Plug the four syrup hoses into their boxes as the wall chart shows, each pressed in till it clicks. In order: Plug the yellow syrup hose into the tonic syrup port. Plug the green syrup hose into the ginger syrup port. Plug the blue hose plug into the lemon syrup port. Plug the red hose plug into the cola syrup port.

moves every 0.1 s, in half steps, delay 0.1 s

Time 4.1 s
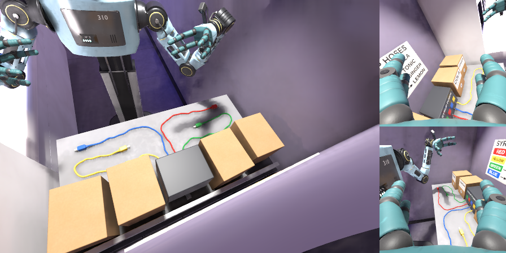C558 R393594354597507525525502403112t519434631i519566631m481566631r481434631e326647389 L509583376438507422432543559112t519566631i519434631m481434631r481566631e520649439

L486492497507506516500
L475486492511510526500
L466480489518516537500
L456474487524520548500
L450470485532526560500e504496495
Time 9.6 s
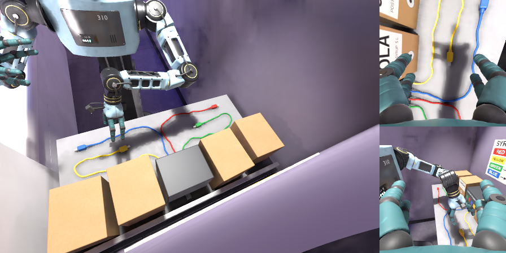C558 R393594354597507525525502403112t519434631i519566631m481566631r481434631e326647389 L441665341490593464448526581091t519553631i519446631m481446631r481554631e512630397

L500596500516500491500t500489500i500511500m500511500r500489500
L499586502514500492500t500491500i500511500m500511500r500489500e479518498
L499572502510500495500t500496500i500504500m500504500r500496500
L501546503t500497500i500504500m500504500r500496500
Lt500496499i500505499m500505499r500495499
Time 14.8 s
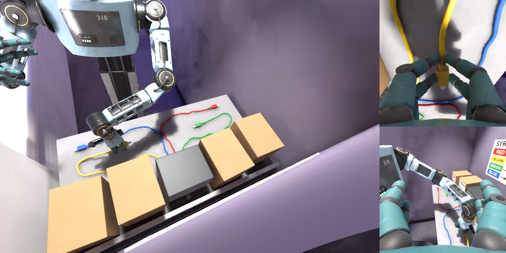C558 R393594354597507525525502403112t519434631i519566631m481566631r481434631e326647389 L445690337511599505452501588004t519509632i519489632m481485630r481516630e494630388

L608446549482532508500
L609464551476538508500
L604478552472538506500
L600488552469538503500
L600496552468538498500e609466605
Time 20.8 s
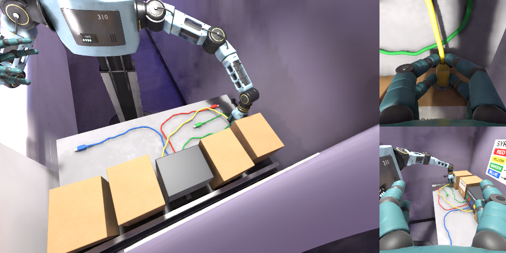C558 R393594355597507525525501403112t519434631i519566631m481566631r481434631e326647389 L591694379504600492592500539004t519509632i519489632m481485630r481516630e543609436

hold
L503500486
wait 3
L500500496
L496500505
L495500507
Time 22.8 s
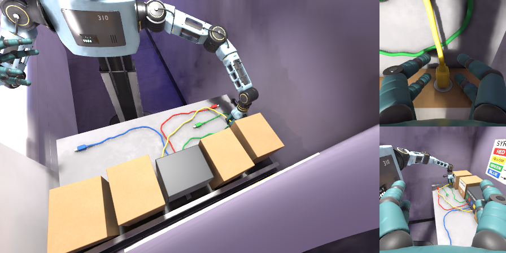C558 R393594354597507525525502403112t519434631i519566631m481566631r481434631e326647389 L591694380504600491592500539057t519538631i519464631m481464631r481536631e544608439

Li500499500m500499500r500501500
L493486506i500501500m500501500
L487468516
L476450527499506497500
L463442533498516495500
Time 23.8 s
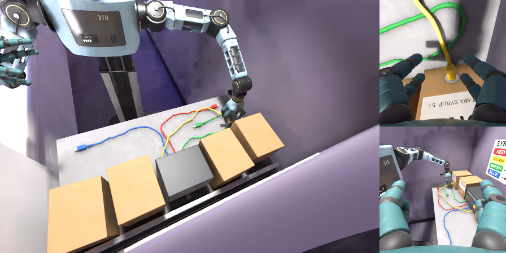C558 R393594354597507525525502403112t519434631i519566631m481566631r481434631e326647389 L582684386514598487597488521061t519539631i519461631m481461631r481539631e544596456

L451496509496540471500
L450498508498542471500
L448498507502544477500
L448496506507544483500
L447496505510546487500
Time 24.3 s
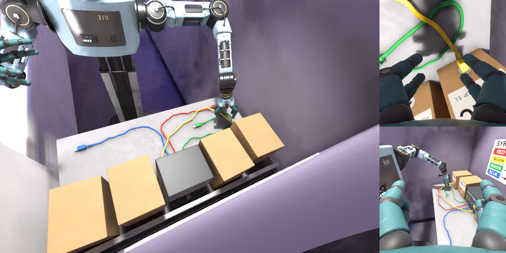C558 R393594354597507525525502403112t519434631i519566631m481566631r481434631e326647389 L573683387528594480595470493061t519539631i519461631m481461631r481539631e542592462

L447496505511548489500
L447496505512548492500
L447496505513548494500
L447498505515548495500
L447502503513548499500
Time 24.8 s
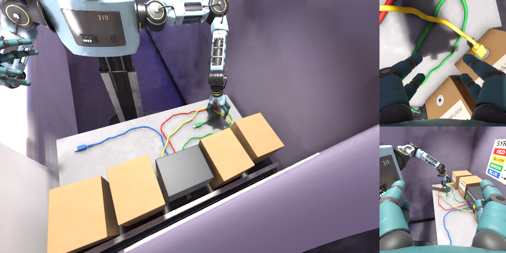C558 R393594354597507525525502403112t519434631i519566631m481566631r481434631e326647389 L563682387528593478585465461061t519539631i519461631m481461631r481539631e542590464

L447504503514548501500
L448504501515548506500
L450506502515548506500
L448506501513546505500
L450508502510544502500
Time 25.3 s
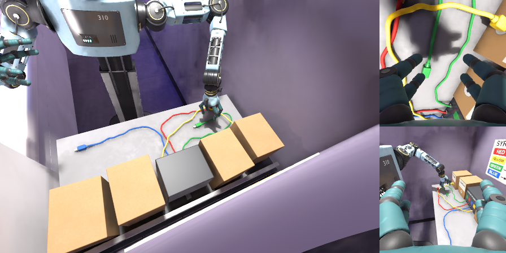C558 R393594354597507525525502403112t519434631i519566631m481566631r481434631e326647389 L552684387519596479567472431061t519539631i519461631m481461631r481539631e542590463

L447508503507538498500
L445510504503530497500
L451508504501520498500
L466506504
L482502502500504500500
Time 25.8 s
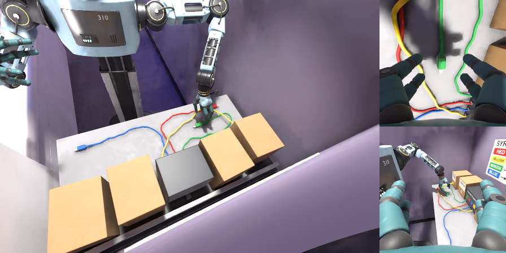C558 R393594354597507525525502403112t519434631i519566631m481566631r481434631e326647389 L542686388515597479550474417061t519539631i519461631m481461631r481539631e542590462

hold
hold
hold
L507518494505500509500t500495500i500505500m500505500r500495500
L514536486509502516500
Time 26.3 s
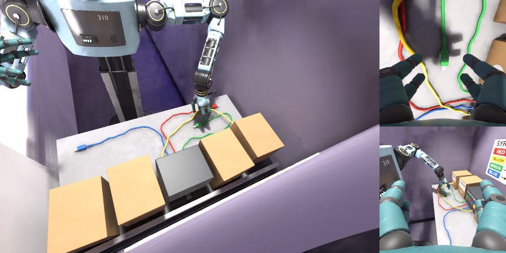C558 R393594354597507525525502403112t519434631i519566631m481566631r481434631e326647389 L541686387514597480549475416059t519538631i519462631m481462631r481538631e542591462

L518548481514504525500t500495500i500505500m500505500r500495500
L517546479517504528500t500495500i500505500m500505500r500495500
L513542484517504528500t500495500i500505500m500505500r500495500
L510540487515502527500t500495500i500505500m500505500r500495500
L506540491511502521500t500495500i500505500m500505500r500495500
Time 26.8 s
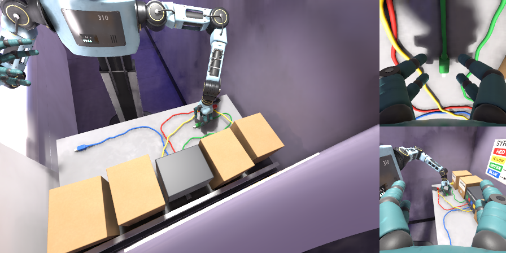C558 R393594354597507525525502403112t519434631i519566631m481566631r481434631e326647389 L544696384496599490550494414044t519529631i519469631m481469631r481531631e544599453

L504540495507502516500t500495500i500505500m500505500r500495500
L501538498t500495500i500505500m500505500r500494500
L499534502t500494500i500505500m500505500r500494500
Lt500495500i500505500m500505500r500494500
L499510502t500494500i500505500m500505500r500494500
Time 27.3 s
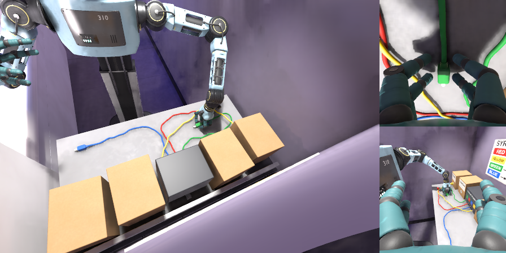C558 R393594354597507525525502403112t519434631i519566631m481566631r481434631e326647389 L545703383489599494549500413028t519521631i519476631m481477631r481523631e544605449

Lt500494500i500505500m500505500r500494500
Lt500494500i500505500m500505500r500494500
Lt500494500i500505500m500505500r500494500
Lt500494500i500505500m500505500r500497500
Lt500494500i500505500m500500499r500500499
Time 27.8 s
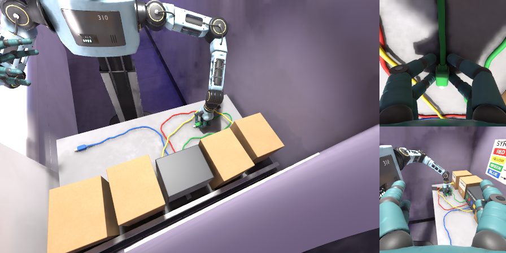C558 R393594354597507525525502403112t519434631i519566631m481566631r481434631e326647389 L545704383489599493549500413013t519512631i519484631m481482632r481517632e544605449

Lt500494500i500505500m500500499
Lt500494500i500505500r500499499
Lt500494500i500505500
Lt500493499i500506499m500501500
Lt500496499i500508499m500500501
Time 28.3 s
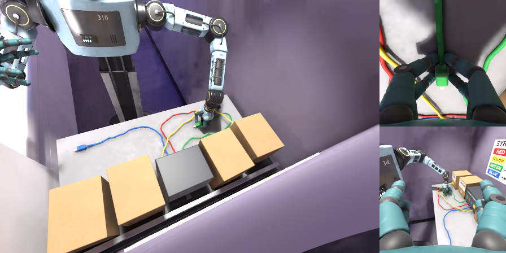C558 R393594354597507525525502403112t519434631i519566631m481566631r481434631e326647389 L545703383489599493549499413006t519508633i519486632m481480631r481517631e544605449

Lt500489495i500515494m500512497r500488496
Lt500475485i500534479m500533483r500468483
Lt500464473i500547459m500546465r500455465
Lt500462470i500549454m500548460r500453460
Lm500547461
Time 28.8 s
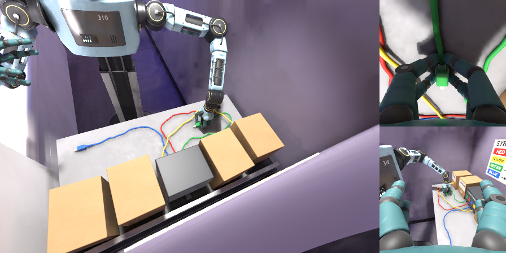C558 R393594354597507525525502403112t519434631i519566631m481566631r481434631e326647389 L545703383489599493549499413002t519507632i519489632m481484630r481515631e544605449

L499498504
L497482503
L494462500500498500500
L487438495498494499500t500465473i500546459m500544466r500455464
L480426492496488494500t500469479i500541468m500539474r500461473
L469432490490482487500t500474484i500535477m500532482r500467481
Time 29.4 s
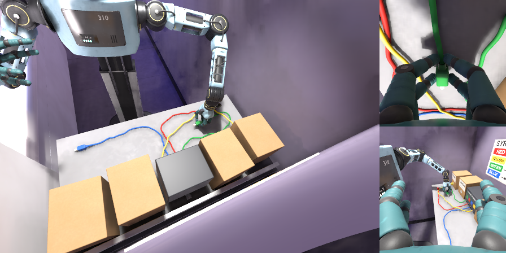C558 R393594354597507525525502403112t519434631i519566631m481566631r481434631e326647389 L543696382490599492551498414003t519507632i519488632m481484630r481515631e544601452

L464442488484476481500t500475485i500533479m500530484r500469483
L458454486480474475500t500476486i500532480m500528485r500471484
L451462483475472475500i500534479m500530484r500469483
L442468477474468479500t500472482i500538474m500535479r500464478
L434472472474464485500t500469479i500542468m500539474r500460473
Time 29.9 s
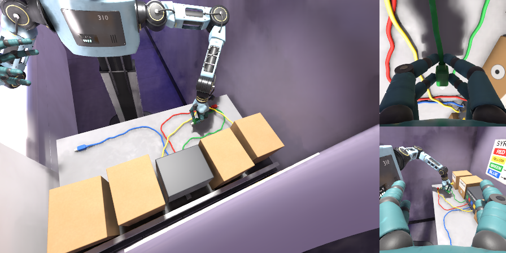C558 R393594354597507525525502403112t519434631i519566631m481566631r481434631e326647389 L536687379508597479564479426003t519507632i519488632m481484631r481515631e544596456

L426478464477462498500t500466476i500545463m500542469r500457468
L419484460480460507500t500464472i500547457m500545464r500454462
L416490456483460515500t500463470i500548454m500546461r500453459
L414494458486460520500i500548455r500453460
L415496458489460523500e501534449
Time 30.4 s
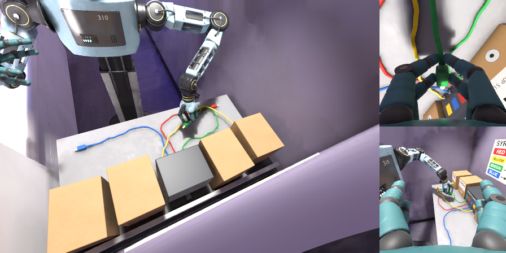C558 R393594354597507525525502403112t519434631i519566631m481566631r481434631e326647389 L520684370513594469582473450002t519507632i519488631m481484630r481515631e544602450

L417496459491462524500e497536447
L421494460489464522500e495532447
L427494463489468517500
L432492465489476511500
L441492470491484505500
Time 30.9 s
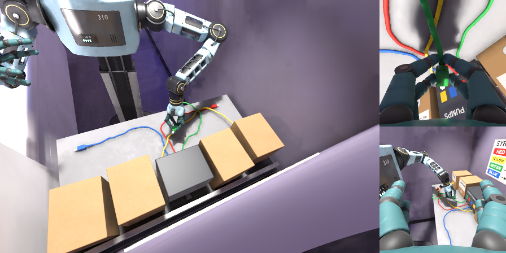C558 R393594354597507525525502403112t519434631i519566631m481566631r481434631e326647389 L505683362508593465595482473002t519507632i519488631m481484630r481515631e544609440

L460492480
L478494489
hold
hold
hold
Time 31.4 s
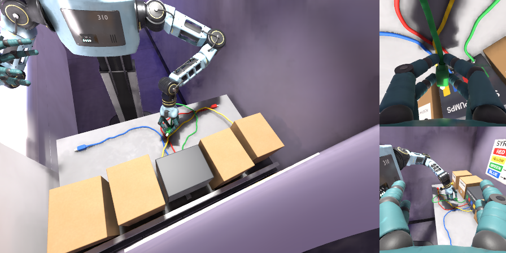C558 R393594354597507525525502403112t519434631i519566631m481566631r481434631e326647389 L500682359508592463596482477002t519507632i519488631m481484630r481515631e543611436

hold
B500499499
B501498497
B502496495
B503495493
B503493492
